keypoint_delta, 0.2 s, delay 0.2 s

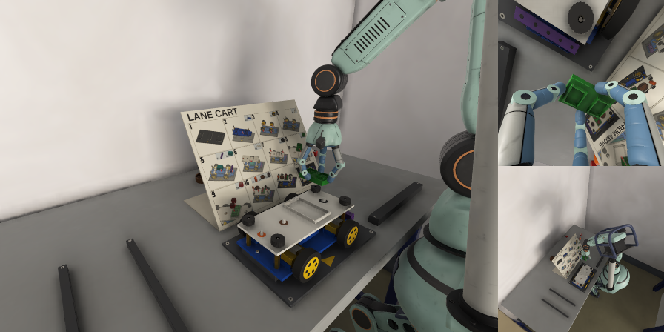R 200 275 639, 0 100 0, -63 0 77, 52, tips 0 -35 147, 29 16 147, -29 16 148. Base. Camera 360, 0 37 93, 100 0 0

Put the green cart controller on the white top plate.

R487456467491499511510499488t500507498i486494495m515494495 B500500500
